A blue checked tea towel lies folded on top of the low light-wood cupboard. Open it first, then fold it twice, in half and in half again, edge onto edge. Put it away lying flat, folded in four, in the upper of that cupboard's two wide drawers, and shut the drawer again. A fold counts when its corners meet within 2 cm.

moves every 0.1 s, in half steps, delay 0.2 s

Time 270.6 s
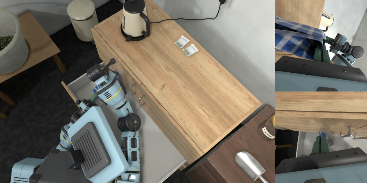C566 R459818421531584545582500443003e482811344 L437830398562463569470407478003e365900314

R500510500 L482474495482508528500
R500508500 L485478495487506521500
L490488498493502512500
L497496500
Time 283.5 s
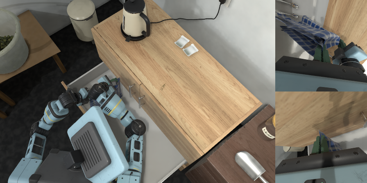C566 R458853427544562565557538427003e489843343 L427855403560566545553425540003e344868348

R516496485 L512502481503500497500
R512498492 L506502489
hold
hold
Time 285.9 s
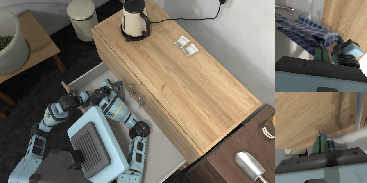C566 R462854423547555569555543428003e495847341 L431854398568561540553421531003e343871346

L497496500501506499500
hold
hold
hold
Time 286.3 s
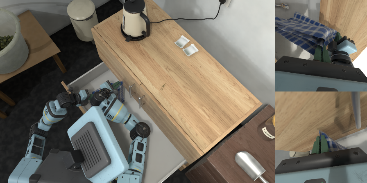C566 R462854423550549572554547430003e496849340 L431853399573559535553419526003e342870347

hold
hold
hold
hold
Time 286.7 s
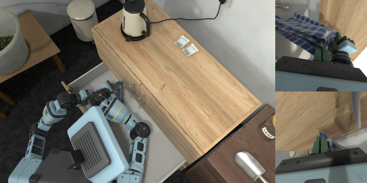C566 R462854423550549572554547430003e496849340 L431853399573559535553419526003e342870347

hold
hold
R501518501500502500500 L499518499e502516490
R503536500 L500538497500498500500
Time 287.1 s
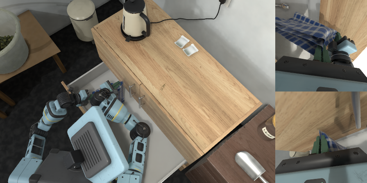C566 R462854423550549572554547430003e496849340 L431853399573559535553419526003e342870347

R506544497499500501500 L503546494500496500500
R510542493 L506544492501496501500
R516540485 L512542483501496501500
R521538478501500501500 L516538476
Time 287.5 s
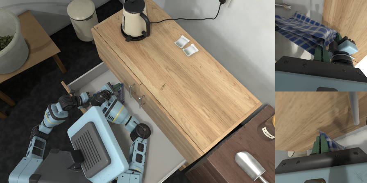C566 R463861422549550571553547430003e497852339 L432860398572559536553419527003e342874344

R524532472500500503500 L522532471500498500500
R526530470500500503500 L524530470
R528528468 L525530465499498501500
R528530466500498503500 L528530463
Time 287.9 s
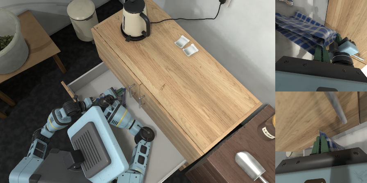C566 R467869417548551571553548430003e502858336 L436868393571559538552419527003e343880340

R531532463500498503500 L530530461498498504500
R532532461500498503500 L531532463498498504500
R531532460498498504500 L532532461497498503500
R532534459 L532532459496498504500
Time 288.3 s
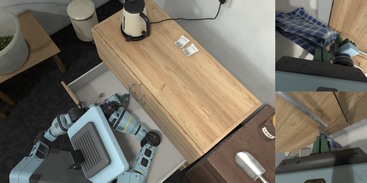C566 R473876409546552572553549431003e511863330 L442875385569561539553421529003e346884336

R534536457500500503500 L534534457494498505500
R534538457498498504500 L535536456491498505500
R534538457497498503500e546510462 L535538456491498505500
R535538456 L535538456491498505500
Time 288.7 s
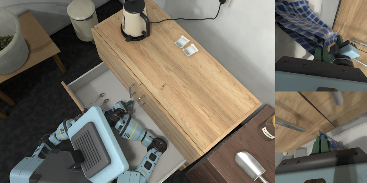C566 R479882400544554572552550431003e521868322 L448882377567564538555423532003e351888333

R535538456497498503500 L535538456490498504500
R537536457 L535536456491498505500
R537536457497498503500 L537536457490498507500
R535538456497498503500 L537536457488498508500e540512479
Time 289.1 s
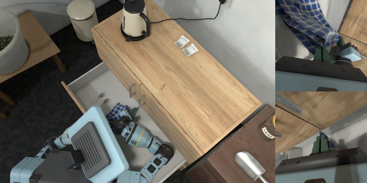C566 R488891390541556572552550431003e530871312 L457891366564569534557428539003e358892329

R535536456 L538536456488500508500
R535536456497498503500 L538536456488500508500
R537536457 L537536457488498508500
R535534459497498503500 L535532459488498508500
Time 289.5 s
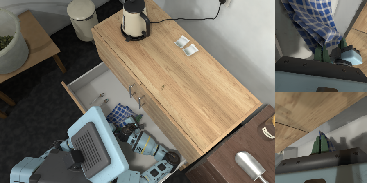C566 R496899380539558571552550431003e539872301 L465899356560575528561435545003e366894324

R528528466 L529526467490500507500
R519520477 L521518478493500504500
R509510489 L509510489497500503500
R503502497
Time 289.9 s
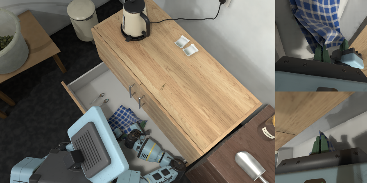C566 R502906372537560571552550431003e546870291 L472905349555580523564442551003e374895321

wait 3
L500498500
Le486484529
Le477468554
L500500500e475460561
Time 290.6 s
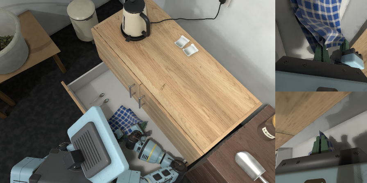C566 R503907371537560571552550431003e547870289 L473906348555581522564442551003e375895321

Le478458559
Le481452556
Le484448553
L500500500e487446551
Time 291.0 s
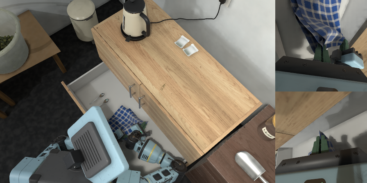C566 R503907371537560571552550431003e547870289 L473906348555581523564442551003e370887333

Le490444548
Le493442545
Le496460528
hold
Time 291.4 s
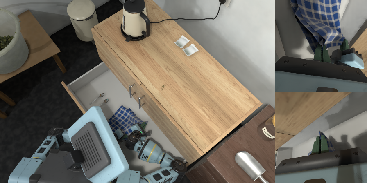C566 R503907371537560571552550431003e547870289 L473906348555581523564442551003e368875344

hold
hold
hold
R512514489501500501500 L512514489498498504500
R522528477 L522528479494496508500
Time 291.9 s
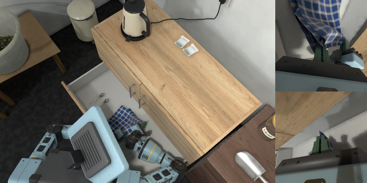C566 R503907371537560571552550431003e547870289 L473906348555581522564443551003e367870347

R528536471499498501500 L528534474493496512500
R528536471 L528536471493496512500
R529538470 L529536470493496512500
R529538470501498501500 L528536471493496512500
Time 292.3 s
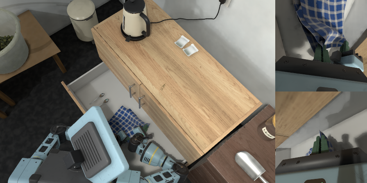C566 R507912367537560571552550431003e550868284 L476911344550584521566448554003e374872345

R526536473 L526530475494498511500
R523534475 L522528477497500508500
R522532477499500501500 L519526479497500508500
R521532478 L519524479497500508500
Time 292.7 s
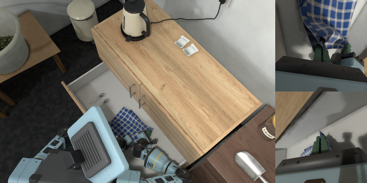C566 R513920361535560572553551432003e553866277 L483919338541589517569457558003e384873341

R521530478 L519524479497500508500
R521530478 L519526479498500507500
R518526481 L518522481497502506500
R513522485499498501500e506490495 L515516486498502504500
